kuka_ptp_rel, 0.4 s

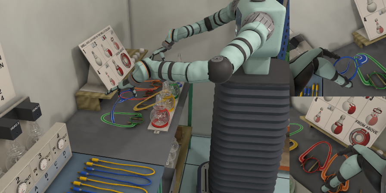R joints 36 53 -47 105 59 -64 83, 495 -180 957, -3 35 -93, 100 -5 -5, 81, tips 13 -12 103, 18 86 105, 4 132 82. L joints 43 68 -47 87 89 -47 47, 560 328 1016, 3 -37 -93, -100 -5 -1, 81, tips 15 -2 106, 23 -81 107, 3 -129 85. Torso joints 361. Base. Camera 261 1410 1596, 18 -87 -47, -98 -18 -5

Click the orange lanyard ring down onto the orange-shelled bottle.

R: PTP_REL {A1 -4.06, A2 -1.22, A3 -1.09, A4 -10.55, A5 -5.59, A6 12.26, A7 -10.95}
R: SET_index({index_x -0.2, index_y -1.4, index_z 0.4})
L: PTP_REL {A1 -0.02, A2 -0.01, A3 0.00, A4 -0.05, A5 0.04, A6 0.03, A7 -0.08}
L: GRIP(76.0)
